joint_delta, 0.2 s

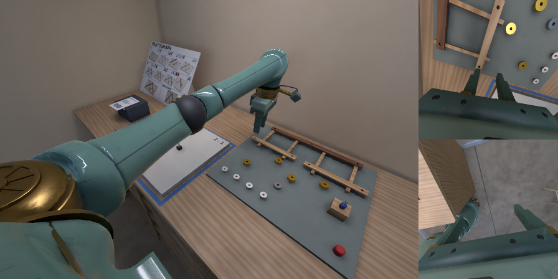R joints 169 83 -133 107 164 -147 83, 381 -469 1098, 0 0 -100, 0 -100 0, 110. L joints 88 22 -51 49 108 -135 -15, 655 278 951, -1 0 -100, -99 -11 1, 36. Torso joints 265. Base. Camera 159 58 1310, 56 53 -63, 69 -73 0

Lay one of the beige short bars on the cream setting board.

R500500500500501500501500 L521425503397419566388500 B500500500
